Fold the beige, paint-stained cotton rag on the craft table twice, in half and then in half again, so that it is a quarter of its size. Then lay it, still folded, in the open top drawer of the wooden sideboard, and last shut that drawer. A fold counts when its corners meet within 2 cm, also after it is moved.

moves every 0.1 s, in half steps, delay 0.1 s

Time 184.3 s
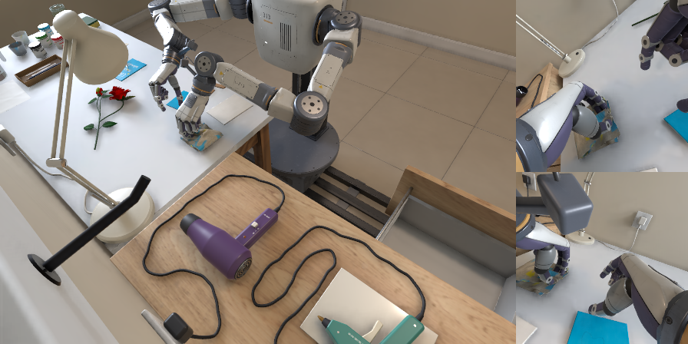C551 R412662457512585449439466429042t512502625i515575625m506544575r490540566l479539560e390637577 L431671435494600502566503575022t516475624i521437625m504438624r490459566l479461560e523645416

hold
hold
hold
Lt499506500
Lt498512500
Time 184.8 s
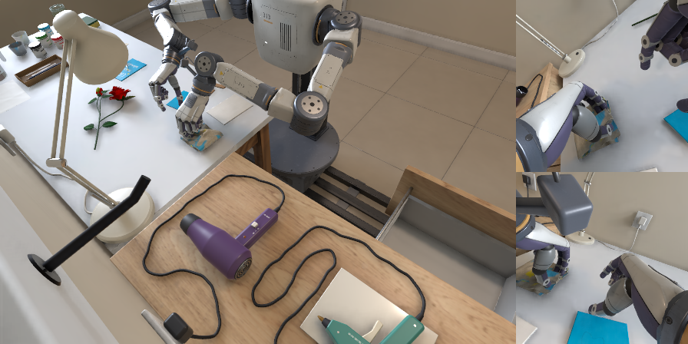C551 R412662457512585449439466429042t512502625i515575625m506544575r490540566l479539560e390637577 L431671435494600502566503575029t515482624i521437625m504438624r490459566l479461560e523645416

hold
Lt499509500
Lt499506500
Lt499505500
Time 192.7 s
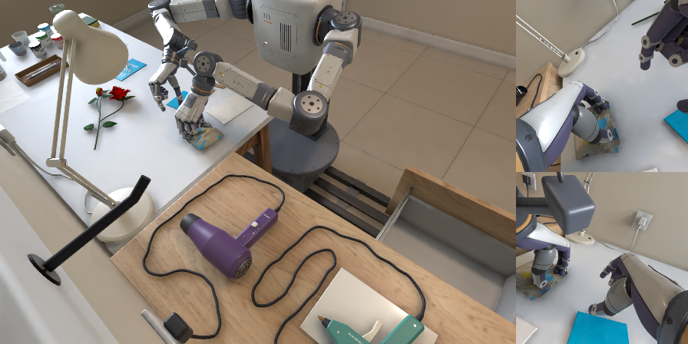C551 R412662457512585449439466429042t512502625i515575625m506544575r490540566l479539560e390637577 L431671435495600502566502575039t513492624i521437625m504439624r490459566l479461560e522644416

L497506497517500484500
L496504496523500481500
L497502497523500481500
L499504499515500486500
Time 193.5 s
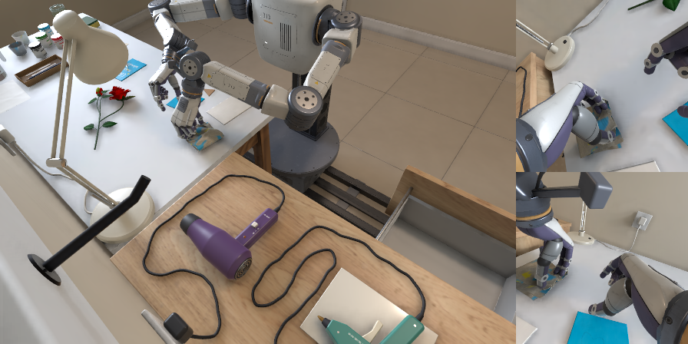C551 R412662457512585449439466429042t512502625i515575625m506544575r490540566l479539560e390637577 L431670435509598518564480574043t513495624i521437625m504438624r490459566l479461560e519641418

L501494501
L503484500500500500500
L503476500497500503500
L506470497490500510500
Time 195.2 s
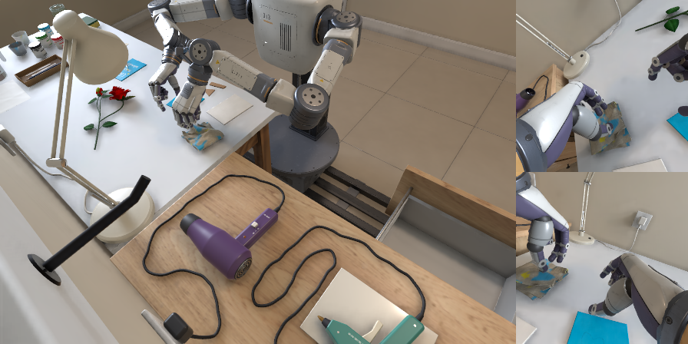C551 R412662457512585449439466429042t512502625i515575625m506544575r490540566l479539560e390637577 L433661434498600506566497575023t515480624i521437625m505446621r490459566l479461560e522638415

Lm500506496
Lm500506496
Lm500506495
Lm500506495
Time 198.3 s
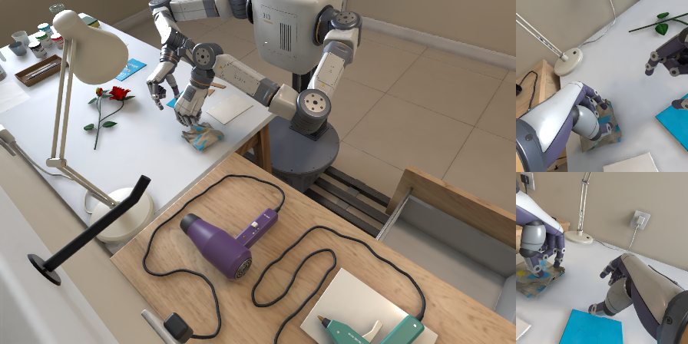C551 R410662459512585449439466429042t512502625i515575625m506544575r490540566l479539560e391637580 L433663437493599514566494575010t516479624i521437625m505471586r490459566l479461560e524642415

Lm500499498
Lm500499498
Lt499510500i500496500m500498505
Lt498515500m501498505
Li500496500m500498505
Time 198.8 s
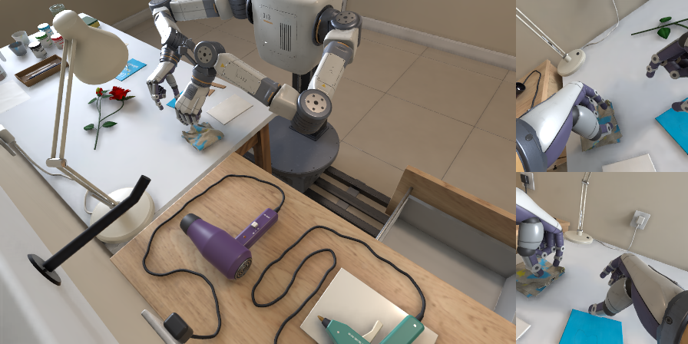C551 R410662459512585449439466429042t512502625i515575625m506544575r490540566l479539560e391637580 L433662437492599514565495575013t515481624i521436625m505469584r490459566l479461560e524642415

Lt499508499i500495500m500497505
Lt499505500i500495500m499497505
Li500494500m500497505
Li500494500m500497505
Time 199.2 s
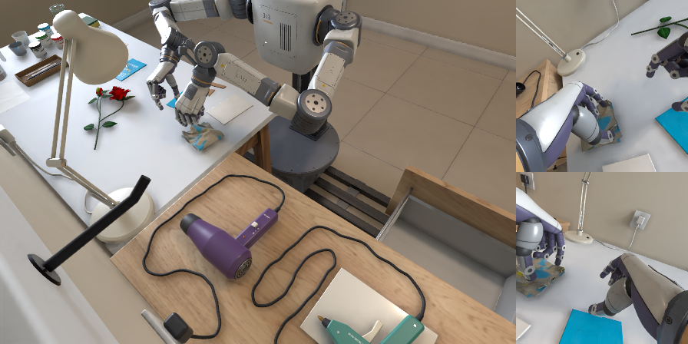C551 R410662459512585449439466429042t512502625i515575625m506544575r490540566l479539560e391637580 L433662437492599514565495575032t513495624i521429625m505466592r490459566l479461560e524642415

Li500494500m500496505
Li500494500m500496505
Lm500496505
Lm500496505
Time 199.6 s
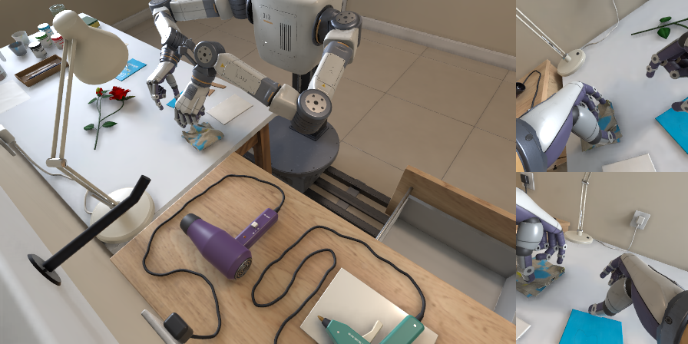C551 R410662459512585449439466429042t512502625i515575625m506544575r490540566l479539560e391637580 L433662437492599514565495575040t513497624i521422625m505462598r490459566l479461560e524642415

Lm500496505
Lm500495505
Lm500501501
Lm500495505
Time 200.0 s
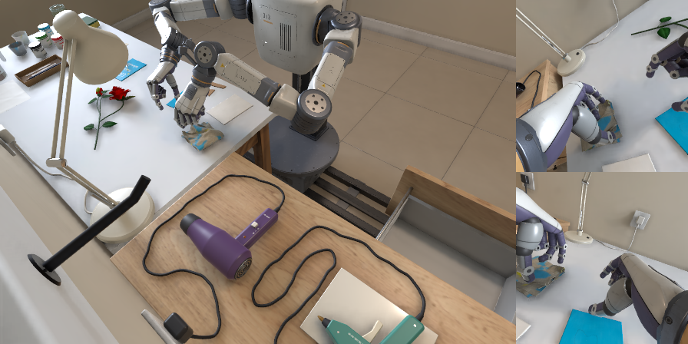C551 R410662459512585449439466429042t512502625i515575625m506544575r490540566l479539560e391637580 L433662437492599514565495575044t513497624i521420625m505456605r490459566l479461560e524642415

hold
hold
Lm500495504
Lm500494504
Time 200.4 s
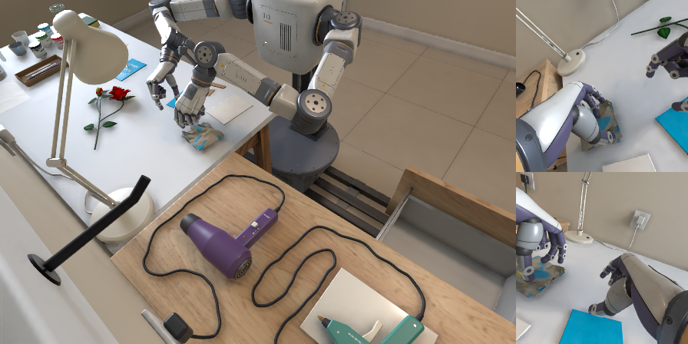C551 R410662459512585449439466429042t512502625i515575625m506544575r490540566l479539560e391637580 L433662437492599514565495575046t513497624i521420625m505452609r490459566l479461560e524642415

Lm500494504
Lm500494504
Lm500494504
Lm500494503
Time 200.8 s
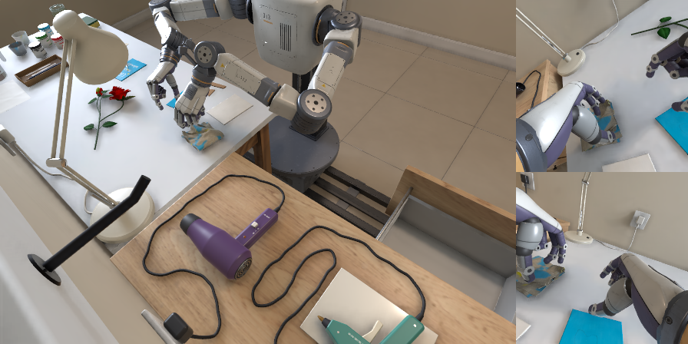C551 R410662459512585449439466429042t512502625i515575625m506544575r490540566l479539560e391637580 L433662437492599514565495575049t513496625i521420625m505445614r490459566l479461560e524642415

Lm500494503
Lm500494503
Lm499493503
Lt502489500m499504501
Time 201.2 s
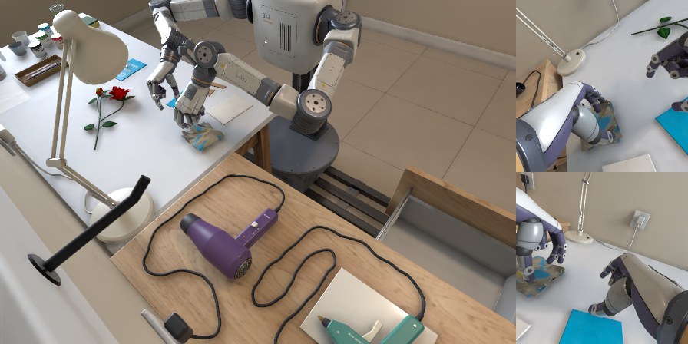C551 R410662459512585449439466429042t512502625i515575625m506544575r490540566l479539560e391637580 L433662437492599514565495575053t513496625i521420625m505437619r490459566l479461560e524642415

Lt503484500m499493502
Lt502484500m500493502
Lt502487500m500493502
Lt501490500m500493502
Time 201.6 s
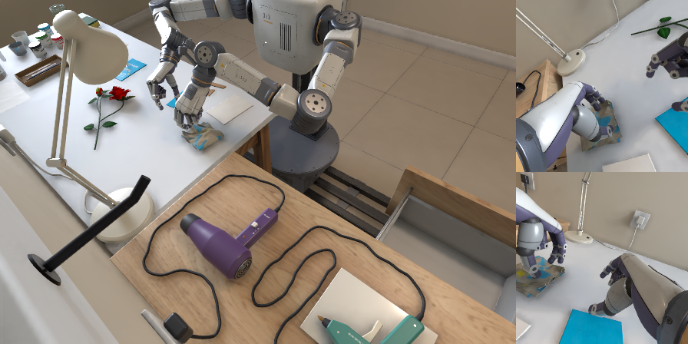C551 R410662459512585449439466429042t512502625i515575625m506544575r490540566l479539560e391637580 L433662437492599514565495575042t515482625i521420625m504431622r490459566l479461560e524642415

Lm500493502
Lm500493502
Lm500493501
Lm500494501
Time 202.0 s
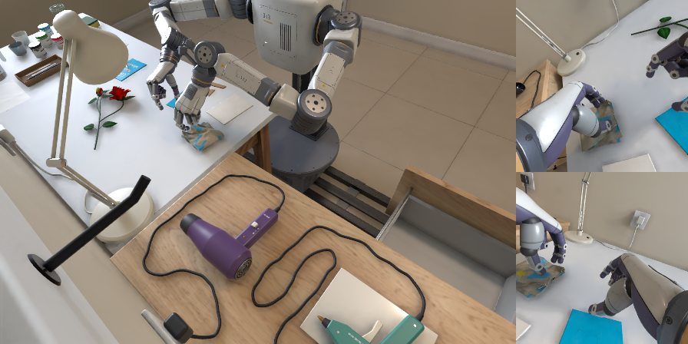C551 R410662459512585449439466429042t512502625i515575625m506544575r490540566l479539560e391637580 L433662437492599514565495575037t516473625i521420625m504422624r490459566l479461560e524642415

hold
hold
L501502501m500499500
R496500504 L501508504496500496500
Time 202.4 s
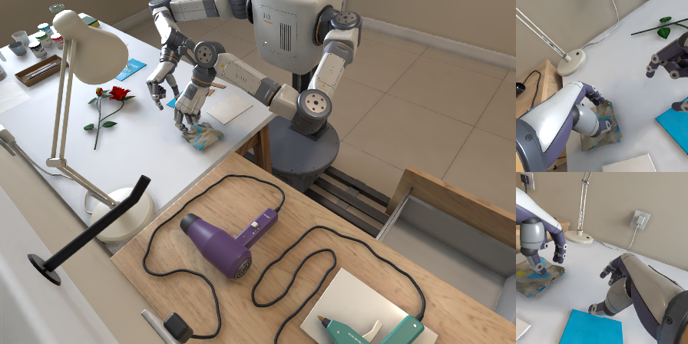C551 R410662459512585449439466429042t512502625i515575625m506544575r490540566l479539560e391637580 L433662437492599514565495575040t516473625i521420625m504416625r490459566l479461560e524642415

R493500507 L503514506492502488500
R488500508 L503518506492502486500e481484507
R490500507 L503522506490500487500
R494500505 L501520504
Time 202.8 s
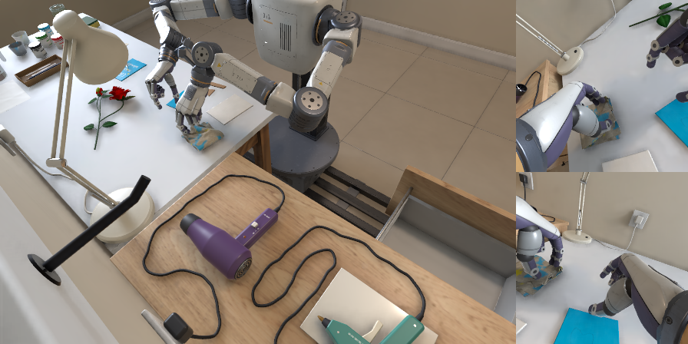C551 R408662460512585449439466429042t512502625i515575625m506544575r490540566l479539560e391636581 L434665438499600509566494575040t516473625i521420625m504416625r490459566l479461560e522641416

R496500504 L501518501
R496500504 L501518501501500499500
L501516501
R497500503 L500514500
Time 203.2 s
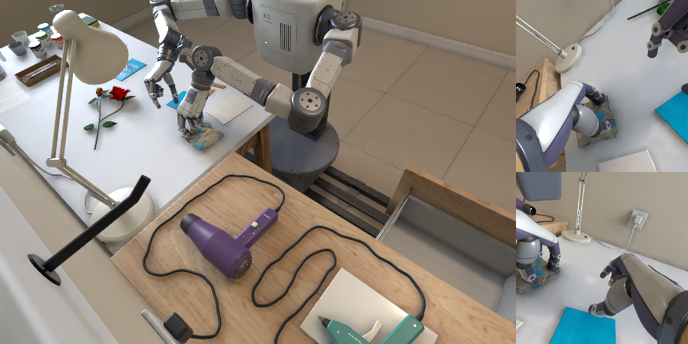C551 R407662461512585449439466429042t512502625i515575625m506544575r490540566l479539560e391636583 L434669439502600508565493575040t516473625i521420625m504416625r490459566l479461560e521642416

L500512500
L500508500
hold
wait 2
L501510501494500505500
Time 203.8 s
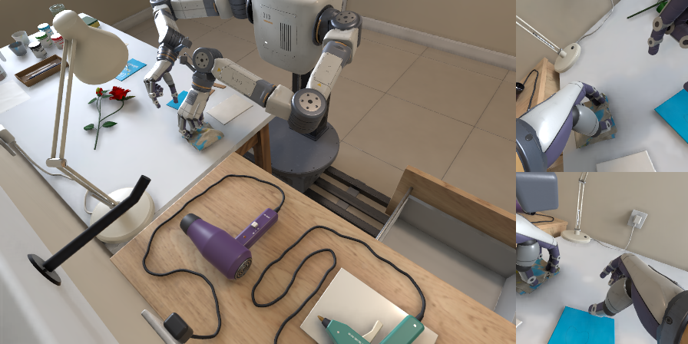C551 R407662461512585449439466429042t512502625i515575625m506544575r490540566l479539560e391636583 L434670439501600507565494575039t516473625i521420625m504416625r490459566l479461560e521643416

L503514503487500510500
L503512503490500507500
hold
hold
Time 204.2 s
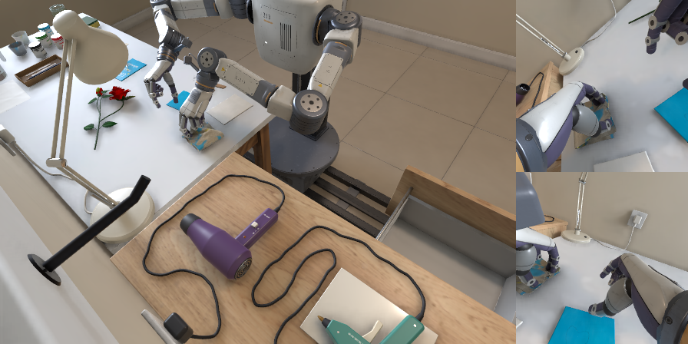C551 R407662462512585449439466429042t512502625i515575625m506544575r490540566l479539560e391636583 L434671439496600500565503576039t516472624i521420625m504416625r490459566l479461560e522644416

Lt500508500
hold
hold
hold
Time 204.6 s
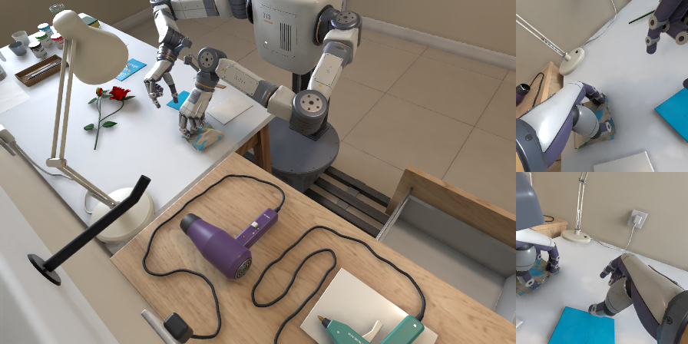C551 R407662461512585449439466429042t512502625i515575625m506544575r490540566l479539560e391636583 L434671439496600500565502576042t516475624i521420625m504416625r490459566l479461560e522644416

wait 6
L500510500501500499500
hold
hold
Lt499511500
Lt498517500
hold
Lt499512501
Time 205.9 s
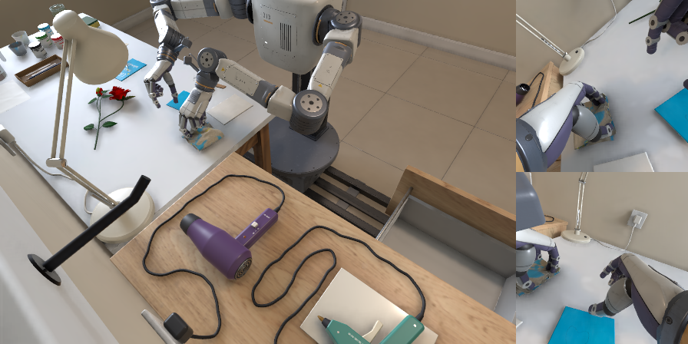C551 R407662462512585449439466429042t512502625i515575625m506544575r490540566l479539560e391636583 L434671439496600501565502576050t515483624i521421625m504417625r490459566l479461560e522644416

hold
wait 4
Lt498511500
hold
hold
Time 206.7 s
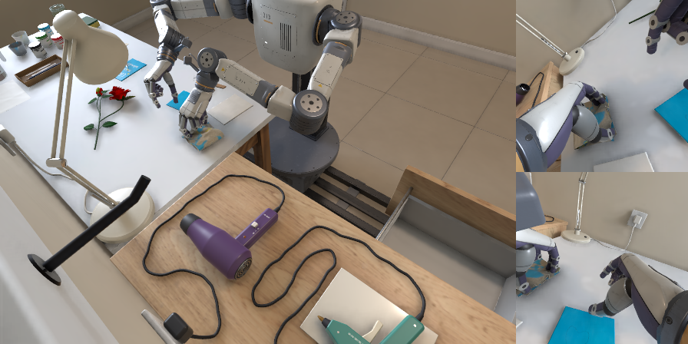C551 R407662462512585449439466429042t512502625i515575625m506544575r490540566l479539560e391636583 L434671439496600501565502576058t514492625i521421625m504417625r490459566l479461560e522644416

hold
hold
hold
hold
hold
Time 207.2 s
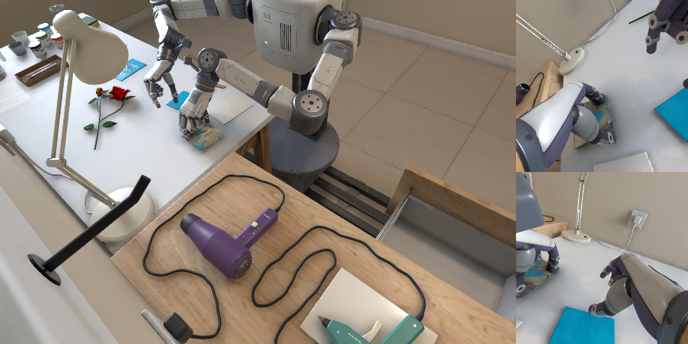C551 R407662462512585449439466429042t512502625i515575625m506544575r490540566l479539560e391636583 L434671439496600500565503576067t512500625i520420625m504417625r490459566l479461560e522644416

hold
L501502499
L501494499
L499486499503500497500
L497476500504500496500
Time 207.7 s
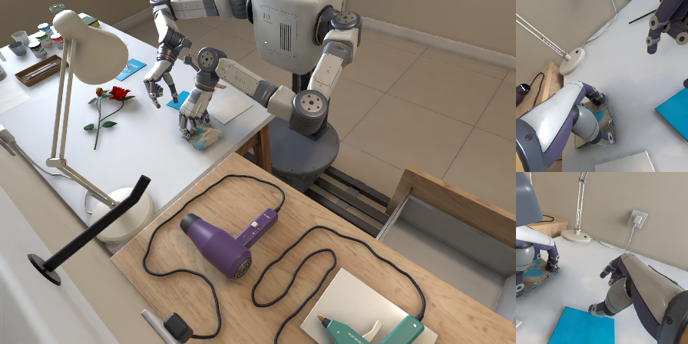C551 R406662461512585449439466429042t512502625i515575625m506544575r490540566l479539560e391636583 L434670439496600501565502576067t512500625i521420625m504416625r490459566l479461560e522644416

L494470497506502495500
L490472493509500492500
L482482487510500493500
L475494482510500493500
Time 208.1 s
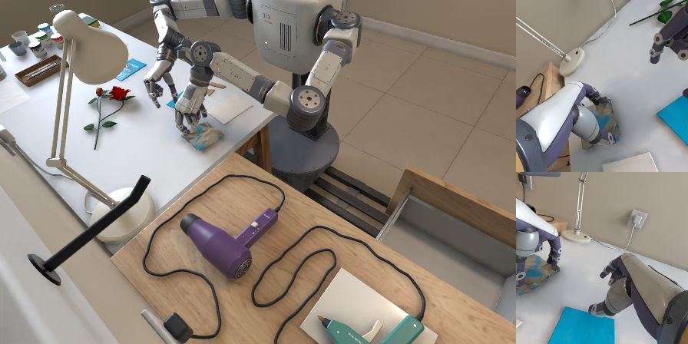C551 R407662461512585449439466429042t512502625i515575625m506544575r490540566l479539560e391636583 L433665438501600506565495575067t512500625i521420625m504416625r490459566l479461560e520640417

L477498481507500493500
L482500484506500495500
L489500491
hold
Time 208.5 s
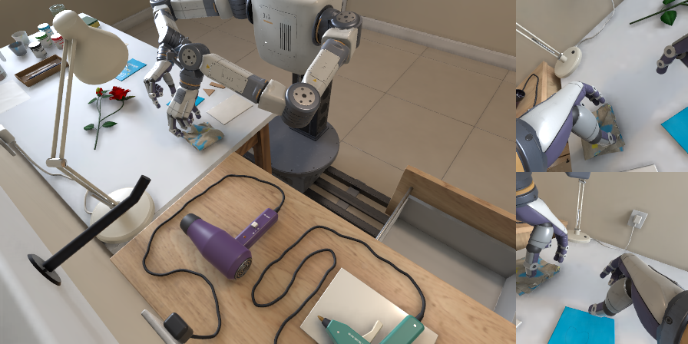C551 R406662461512585449439466429042t512502625i515575625m506544575r490540566l479539560e391636583 L429664435505599512565488575067t512500625i521420625m504416625r490459566l479461560e517639418

hold
hold
Lt503485500m500492500
Lt503484500
hold
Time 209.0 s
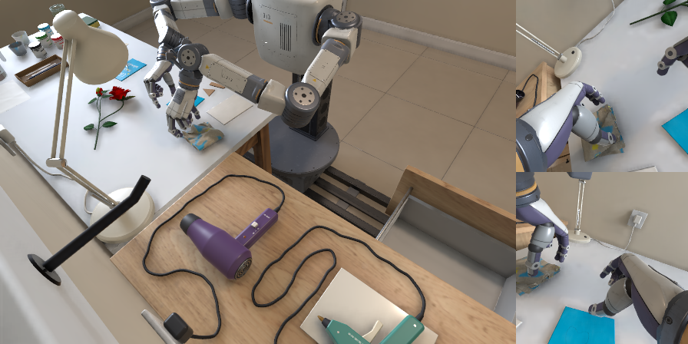C551 R407662461512585449439466429042t512502625i515575625m506544575r490540566l479539560e391636583 L428664434505599511565488575065t513497625i521420625m504414625r490459566l479461560e516639418

hold
hold
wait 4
L503506500500498497500
L504510502500496494500
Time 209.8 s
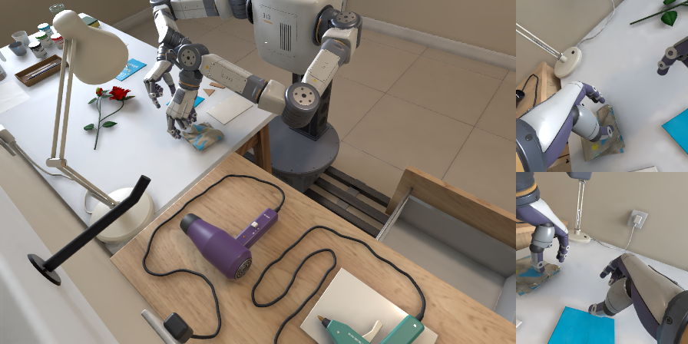C551 R406662461512585449439466429042t512502625i515575625m506544575r490540566l479539560e391636583 L428664434505599511565488575056t515485624i521420625m504408625r490459566l479461560e517639418

L506514503500494492500
L507514502
L504514502500498497500
R500500500 L503514500e501500499
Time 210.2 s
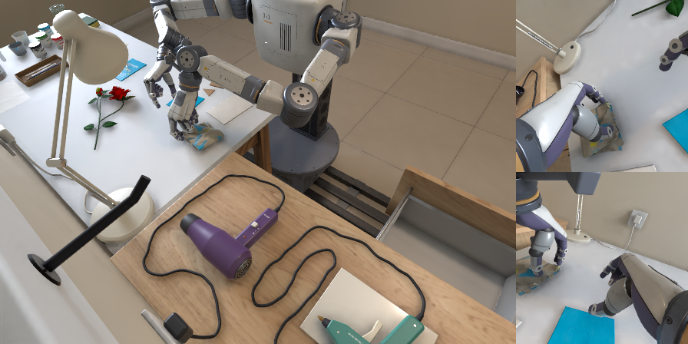C551 R406662461512585449439466429042t512502625i515575625m506544575r490540566l479539560e391636583 L430667435509599512562485577056t515485624i521420625m504408625r490459566l479461560e516639419

L501514501
L501512501
L501510501
L500508500
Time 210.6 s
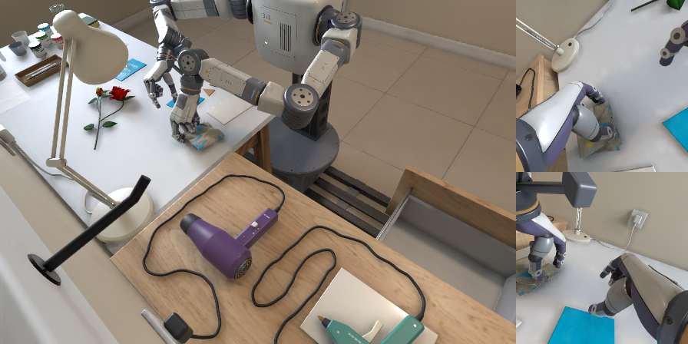C551 R406662461512585449439466429042t512502625i515575625m506544575r490540566l479539560e391636583 L430670435509599512562485577056t515485624i521420625m504408625r490459566l479461560e516640419

L500508500
Lm500499501
hold
Lm501498502
L500508500500500500500
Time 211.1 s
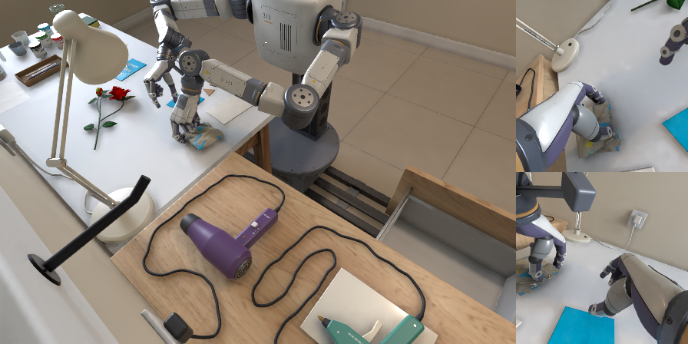C551 R407662462512585449439466429042t512502625i515575625m506544575r490540566l479539560e391636583 L430670435509599511562486577055t515485624i521420625m504408625r490459566l479461560e516640419

L503512503490500507500
L504516504483500514500m501497501
L503514503488500511500m501495500
L500510500497500503500
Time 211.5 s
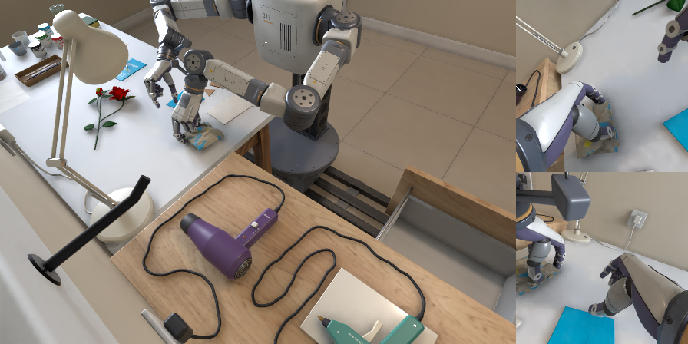C551 R407662462512585449439466429042t512502625i515575625m506544575r490540566l479539560e391636583 L430671435503600503562496578055t515485624i521420625m504409626r490459566l479461560e518641418

Lm500496498
L500508500m499501499
Lm499504499
Lt498514500m499504500
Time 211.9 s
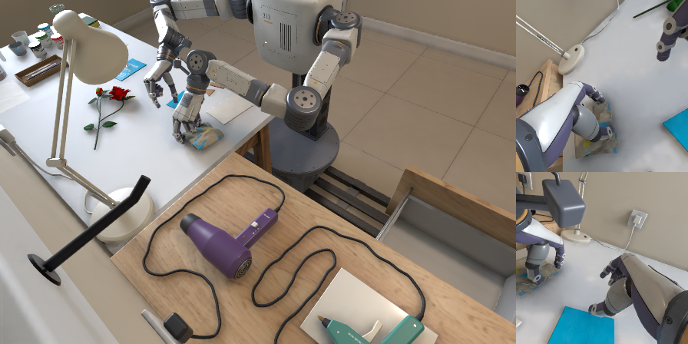C551 R406662462512585449439466429042t512502625i515575625m506544575r490540566l479539560e391636583 L430671435502600502562497578057t515485624i521420625m505404625r490459566l479461560e518642418

hold
hold
hold
Lm500500501
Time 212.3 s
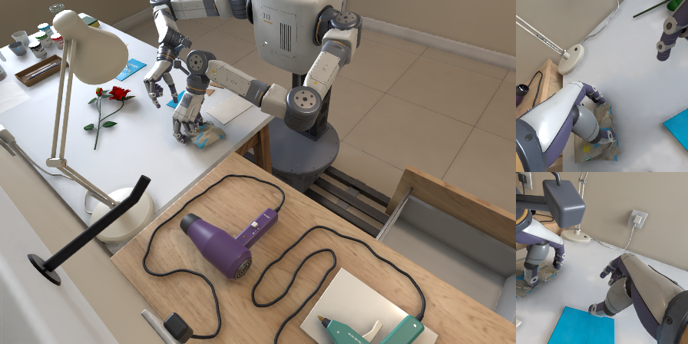C551 R406662461512585449439466429042t512502625i515575625m506544575r490540566l479539560e391636583 L430671435502600502562497578067t513496624i521420625m504408625r490459566l479461560e518642418

Lt500501500m501499501
Lm501499502
hold
hold
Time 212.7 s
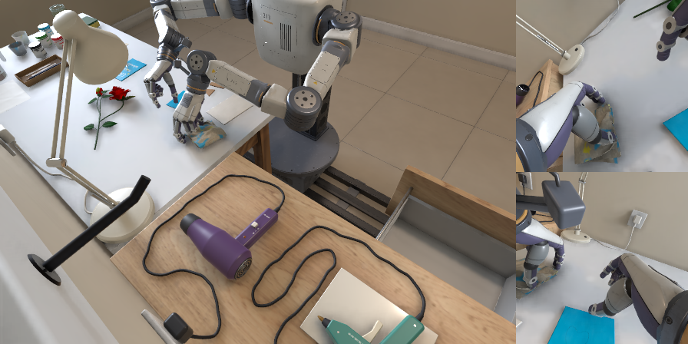C551 R407662462512585449439466429042t512502625i515575625m506544575r490540566l479539560e391636583 L430671435502600502562498578068t513497624i521420625m504408626r490459566l479461560e518642418

hold
L499504501492500500500m501498499
L498500504483500499500
L500496506479500498500m500499498
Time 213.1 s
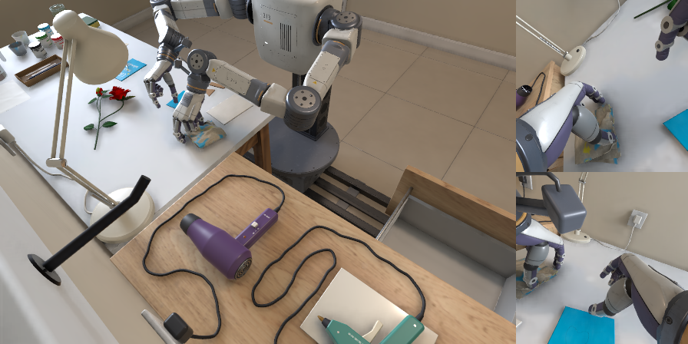C551 R407662461512585449439466429042t512502625i515575625m506544575r490540566l479539560e391636583 L430671435501600497562501578070t513498624i521420625m505407626r490459566l479461560e518642418

L500496506480500499500m499501499
L500498503486500500500m499501500
hold
hold
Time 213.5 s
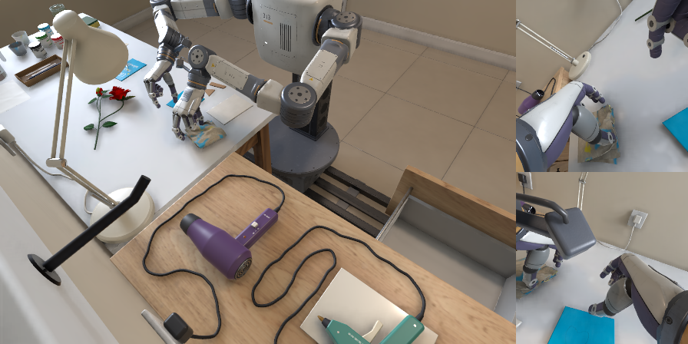C551 R406662461512585449439466429042t512502625i515575625m506544575r490540566l479539560e391636583 L430670436502599486562510578069t513498624i521420625m504408625r490459566l479461560e515639419

hold
Lt502489500
Lt503485500
hold
hold
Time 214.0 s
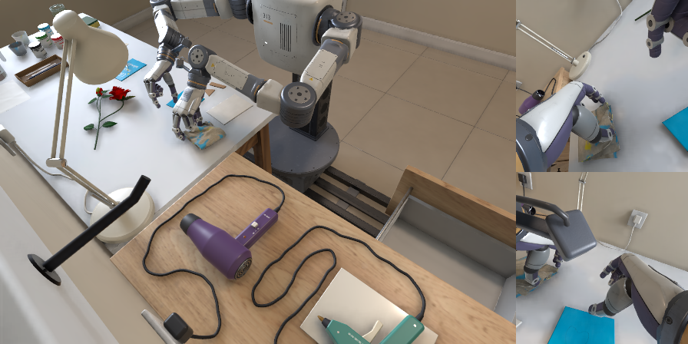C551 R406662461512585449439466429042t512502625i515575625m506544575r490540566l479539560e391636583 L430670436502599486562510578059t514488624i521420625m504408625r490459566l479461560e515639419

hold
hold
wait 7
L499506499506500495500
L497510497510500488500
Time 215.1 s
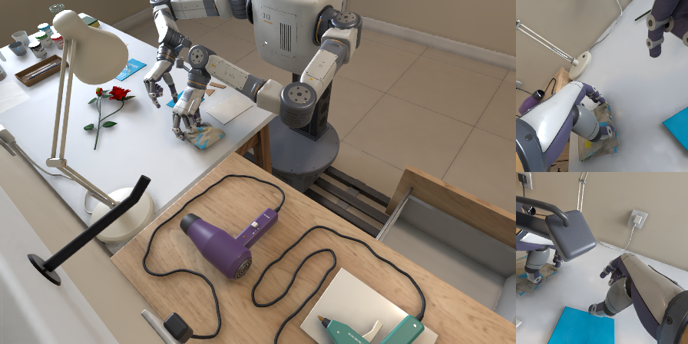C551 R406662461512585449439466429042t512502625i515575625m506544575r490540566l479539560e391636583 L430670436503599486562509578055t515484624i521420625m504408625r490459566l479461560e515639419

L497512497512500483500
L497512497510500485500
L497510497507500490500
hold
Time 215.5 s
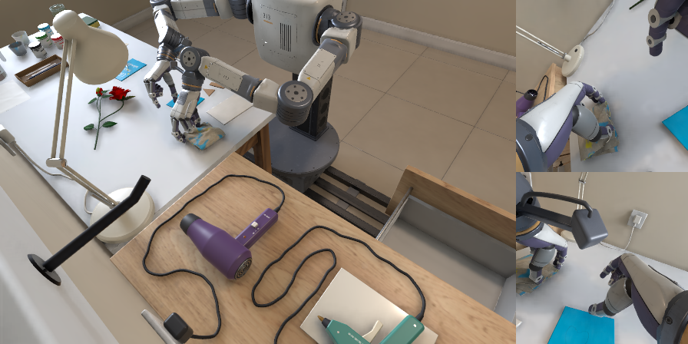C551 R406662462512585449439466429042t512502625i515575625m506544575r490540566l479539560e391636583 L430671435513599494562496578054t515483624i520420625m504408625r490459566l479461560e513639421

Li501499501
Li502499501
Lt499510500
Li503498501
hold
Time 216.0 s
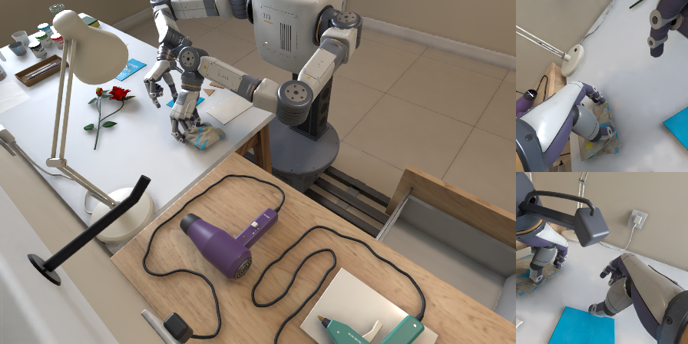C551 R407662462512585449439466429042t512502625i515575625m506544575r490540566l479539560e391636583 L430671435513599495562496578059t515488624i521421625m504408625r490459566l479461560e513639421

Li502496501
Li501495500
Li500495499
Li499495499
Li498495499
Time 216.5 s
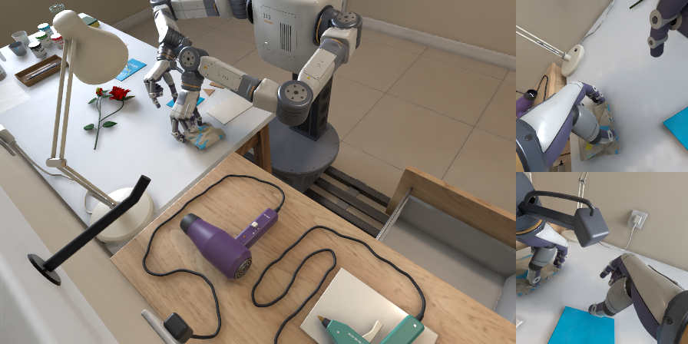C551 R407662462512585449439466429042t512502625i515575625m506544575r490540566l479539560e391636583 L430671435513599494562496578065t514493624i522419625m504408625r490459566l479461560e513639421

Li498496500
Li498497501
Li500501501
Li501503501
Li502503501
Lt498508500i503503501
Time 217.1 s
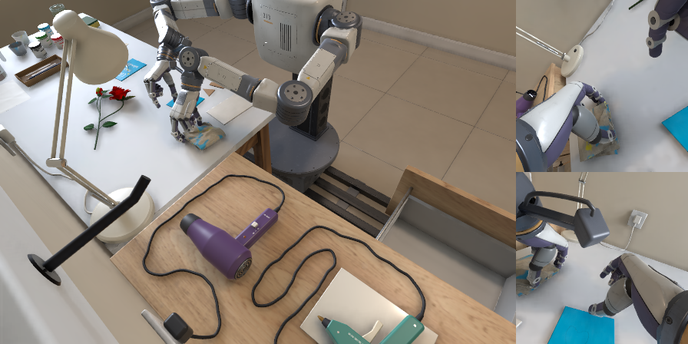C551 R407662462512585449439466429042t512502625i515575625m506544575r490540566l479539560e391636583 L430671435513599494563496578065t514493624i520420625m504408625r490459566l479461560e513639421

Lt498509500
hold
Li501501500
Li500500499
Li499499499
Li498499499
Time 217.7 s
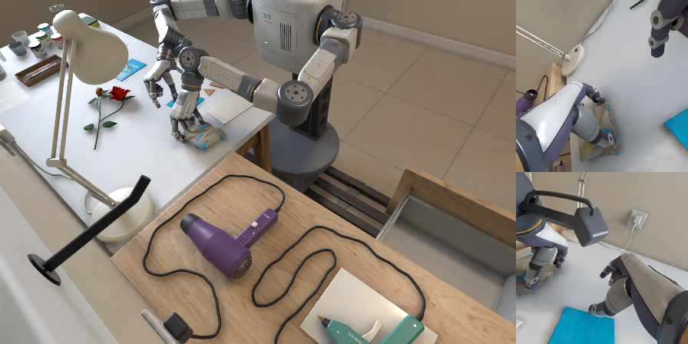C551 R407662462512585449439466429042t512502625i515575625m506544575r490540566l479539560e391636583 L430671435513599494562497578073t512502624i522420626m504408625r490459566l479461560e513639421

Li498499500
hold
Li499500501
Li500502501
Li501503501
Li502503501
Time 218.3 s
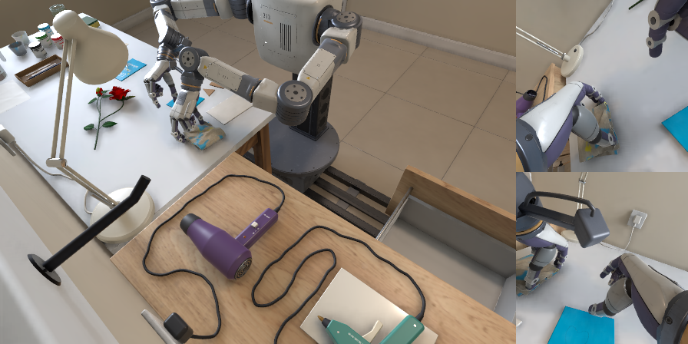C551 R406662462512585449439466429042t512502625i515575625m506544575r490540566l479539560e391636583 L430671436513599495563496578074t512502624i520420625m504408625r490459566l479461560e513639421

Li503503501
Li503502501
L501510501500500497500i502501500
Li501500499
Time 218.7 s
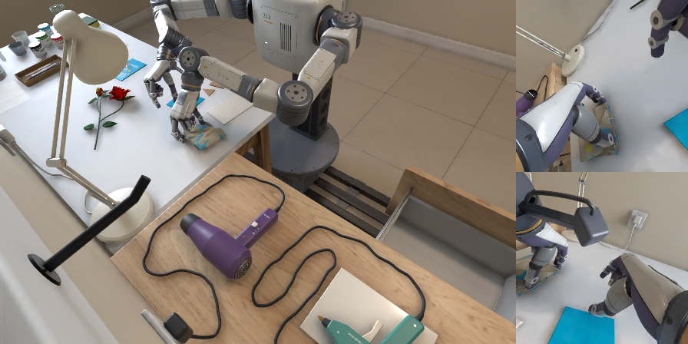C551 R407662461512585449439466429042t512502625i515575625m506544575r490540566l479539560e391636583 L430671435513599494562497578073t512502624i522421626m504408625r490459566l479461560e513639421

L501512504501500499500i499498499
Li498498498
Li498498499
Li498499500
